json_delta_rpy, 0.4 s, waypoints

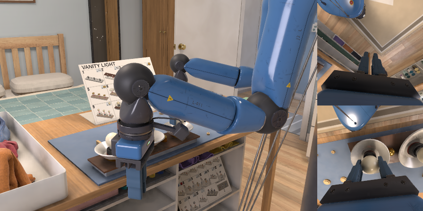R 392 -169 903, 1 0 -100, 59 81 1, 46. L 370 420 967, 0 0 -100, 0 100 0, 14. Base. Camera 199 927 1319, 23 -92 -31, -97 -24 0

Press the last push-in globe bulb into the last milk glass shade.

{"right": {"position": {"x": 0.2, "y": 0.2, "z": 1.7}, "rotation": {"roll": -0.3, "pitch": 0.1, "yaw": 0.0}, "grip": 0.66}, "left": {"position": {"x": -0.1, "y": 0.1, "z": -0.2}}, "base": {"forward": -0.1, "left": -0.1, "turn_left": 0.0}}
